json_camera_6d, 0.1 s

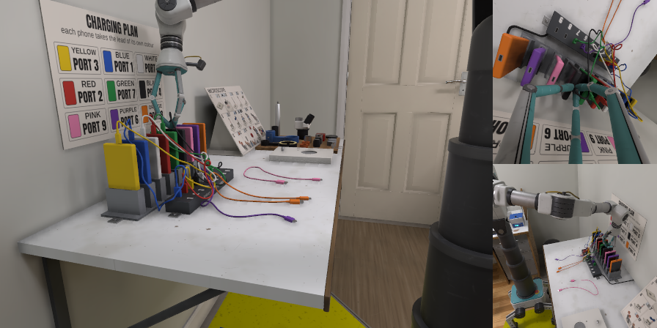R -205 -108 883, 0 100 -1, -32 -1 -95, 0, tips 0 -8 195, 3 4 199, -3 5 198. Base. Camera 286, -2 -97 -25
{"arm": {"position": [-0.205, -0.108, 0.883], "rotation": [0.949, -0.005, -0.315, -0.315, -0.005, -0.949], "gripper": 0.000, "thumb": [0.000, -0.008, 0.195], "index": [0.003, 0.004, 0.199], "middle": [-0.003, 0.005, 0.198]}, "base": [0.000, 0.000, 0.000]}

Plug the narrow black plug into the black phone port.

{"arm": {"position": [-0.205, -0.101, 0.885], "rotation": [0.933, 0.016, -0.360, -0.360, 0.026, -0.933], "gripper": 0.067, "thumb": [0.000, 0.024, 0.180], "index": [-0.042, -0.024, 0.166], "middle": [0.042, -0.024, 0.166]}, "base": [0.000, 0.000, 0.000]}
